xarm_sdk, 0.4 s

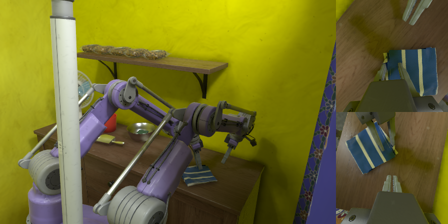R 656 -169 865, -5 31 -95, 99 14 -1, 6. L 612 -56 824, 17 -19 -97, -71 -71 2, 34. Camera -427 -512 1508, 80 50 -34, 53 -85 2
right.set_servo_cartesian([655.6, -168.6, 865.3, -179.7, -18.3, 98.2])
right.set_gripper_position(59)
left.set_servo_cartesian([611.7, -55.9, 824.3, 179.0, -15.0, -44.7])
left.set_gripper_position(365)

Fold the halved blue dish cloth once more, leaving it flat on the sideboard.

right.set_servo_cartesian([655.6, -168.7, 865.3, -179.7, -18.3, 98.2])
right.set_gripper_position(83)
left.set_servo_cartesian([611.1, -55.9, 816.9, 178.9, -15.1, -44.5])
left.set_gripper_position(205)
